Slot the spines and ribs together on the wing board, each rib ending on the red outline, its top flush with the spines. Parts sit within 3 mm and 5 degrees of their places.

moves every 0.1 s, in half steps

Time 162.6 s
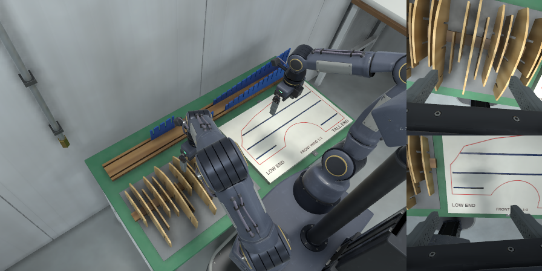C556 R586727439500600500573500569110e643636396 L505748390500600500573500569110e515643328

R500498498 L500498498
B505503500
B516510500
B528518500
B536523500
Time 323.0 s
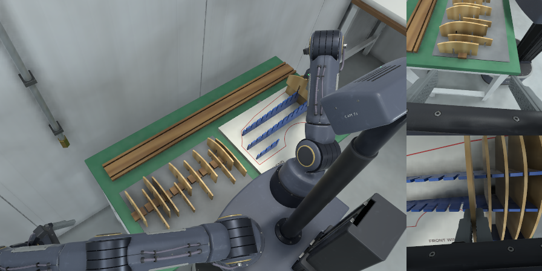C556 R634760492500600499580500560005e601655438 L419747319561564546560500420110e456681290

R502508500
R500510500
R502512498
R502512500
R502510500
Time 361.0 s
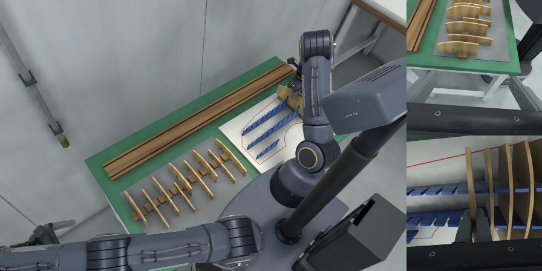C556 R618770487500600499580501561005e593656438 L419747319561564546560500420110e456681290

R502510500
R502510498
R502508498
R502506500
hold
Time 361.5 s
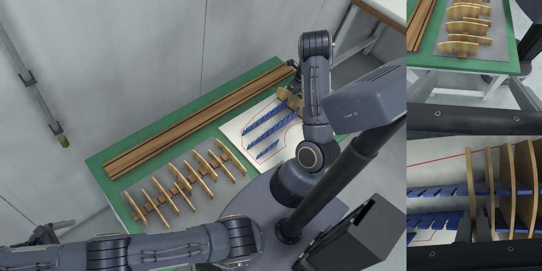C556 R618773487500600499580501561005e593657439 L419747319561564546560500420110e456681290

hold
hold
R502500498
R500502498502502500500
R500504498
R500508498
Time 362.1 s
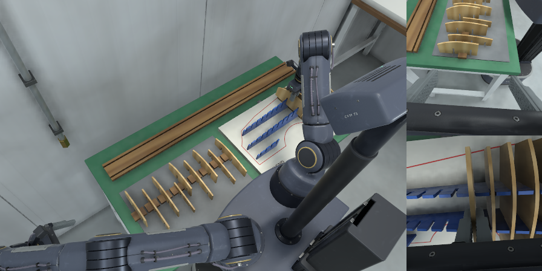C556 R618773487500600500580500560005e593657440 L419747319561564546560500420110e456681290

R500512498
R502512498
R502510498
R502510498
R500510498e488510508
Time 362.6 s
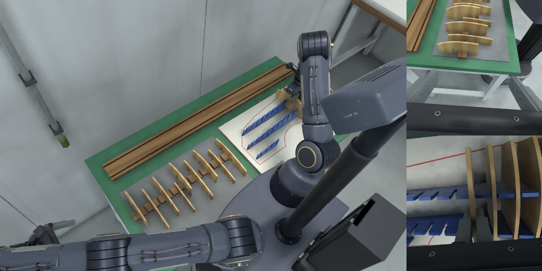C556 R618777486500600500580500560005e594659441 L419747319561564546560500420110e456681290

R500510500e488510508
R500512500e494510507
R502512500e501510506
R502510500500500500500e501508506
R502508498e501506506
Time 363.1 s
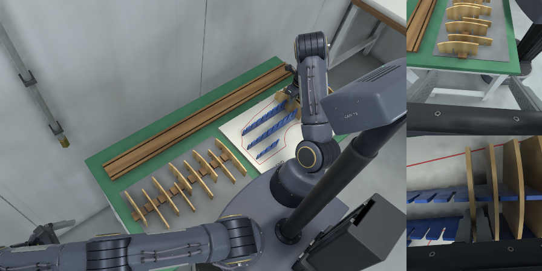C556 R618780487500600500580500560005e592661443 L419747319561564546560500420110e456681290

R502510498e501506506
R502512498
R502510498
R500508498
R500508498
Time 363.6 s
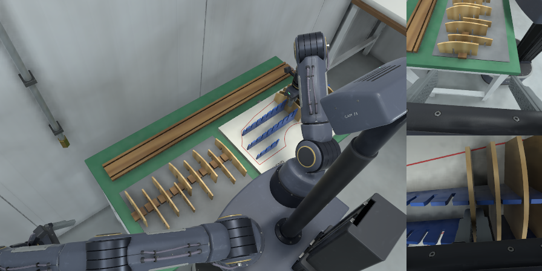C556 R618783486500600500580500560005e593663444 L419747319561564546560500420110e456681290

R500510500
R500510500
R500506498
R502504498
R503504496
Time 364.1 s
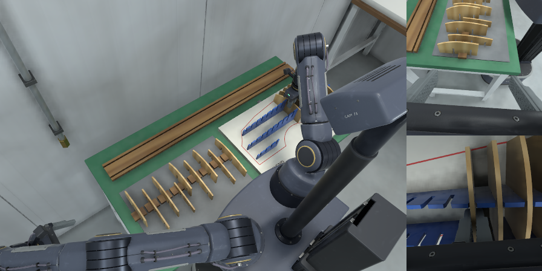C556 R618785486500600500580500560005e593664446 L419747319561564546560500420110e456681290

R502504498
R500504498
R500508498
R500510498
R502500500
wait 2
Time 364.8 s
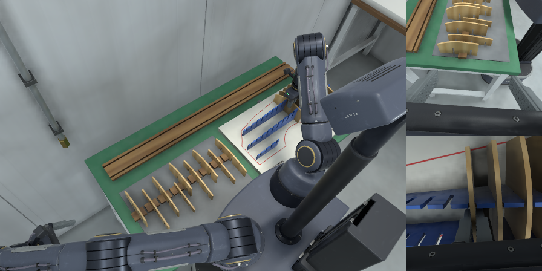C556 R618785486500600500580500560005e593664446 L419747319561564546560500420110e456681290

hold
hold
hold
R500500498500500500514
R500500498500500500511
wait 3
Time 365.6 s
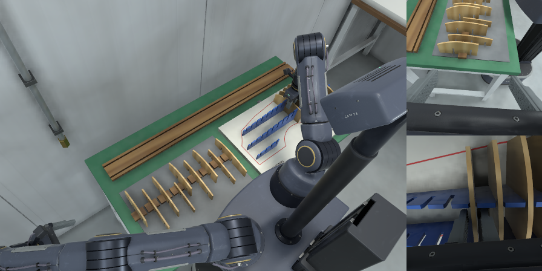C556 R618785486500600500580500560016e593664446 L419747319561564546560500420110e456681290

R502492500
R502480500
R502464500
R500448500
R486448489
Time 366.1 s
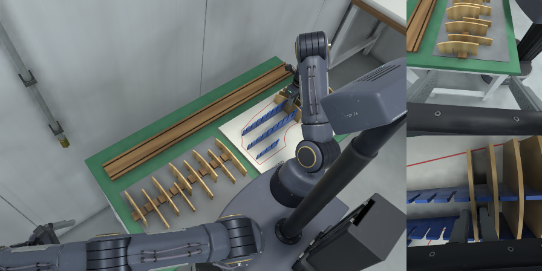C556 R618778487500600500580500560016e593660442 L419747319561564546560500420110e456681290

R467460473
R446478456
R429494440e461472459
R420502432
R416504432500500500504
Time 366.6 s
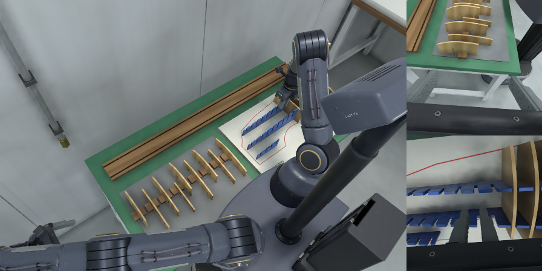C556 R602773474500600500580500560016e585651431 L419747319561564546560500420110e456681290

R418502434
R420498434
R418498432e451486449
R414500433
R412502433
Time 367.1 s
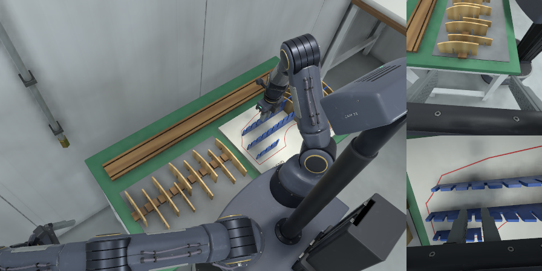C556 R578773456500600500580500560020e573646417 L418747319561564546560500420110e456681290

R414502433
R417502436
R417502438
R415504438e449508438
R417504436e452510435
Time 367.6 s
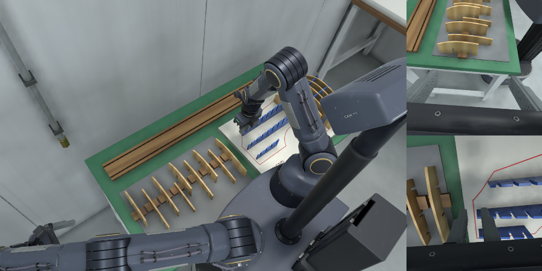C556 R554774439500600500580499560020e560646401 L418747319561564546560500420110e456681290

R422502435e460510435
R422502435e465512433
R420500432e467514430
R424498435e471516431
R423496437e475518434
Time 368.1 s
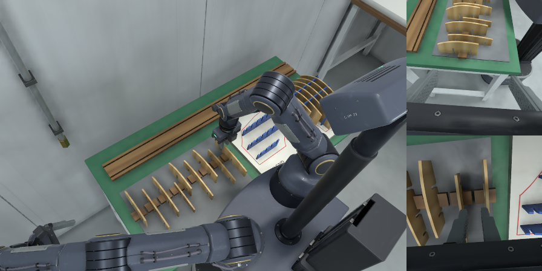C556 R532774421500600500580499560020e550650382 L418747319561564546560500420110e456681290

R421498439498498502500e476522436
R419498438
R416498440
R415498438
R415500438500500502505
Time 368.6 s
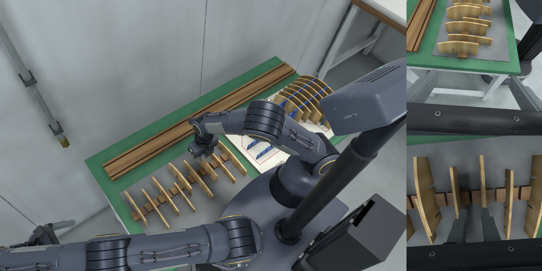C556 R509774404500600499580500560020e544657365 L418747319561564546560500420110e456681290

R420504441
R428508442e478540457
R446522454
R470542475500500500497
R488554491
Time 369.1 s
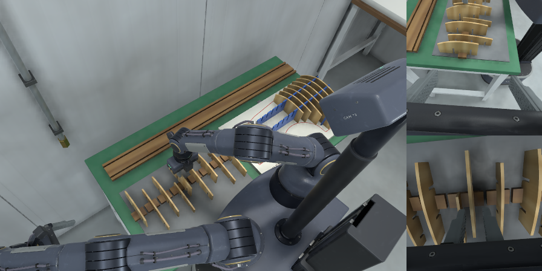C556 R492779391500600500580500560025e538667356 L418747319561564546560500420110e456681290

R496554499
R502546500
R504534501
R502520500
hold
